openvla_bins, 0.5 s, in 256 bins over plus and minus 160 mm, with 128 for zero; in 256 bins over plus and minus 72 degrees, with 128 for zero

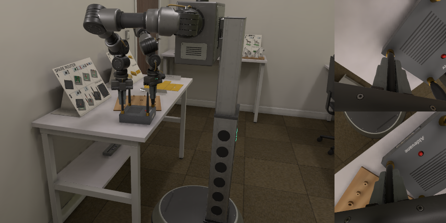R -82 -86 1648, -2 94 34, -60 26 -76, 11. L -239 -51 1539, -2 94 34, 97 -6 24, 11. Base. Camera 596, 2 -94 -34

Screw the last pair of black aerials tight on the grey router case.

128 128 128 126 222 162 0 128 128 128 126 222 162 0 128 128 128
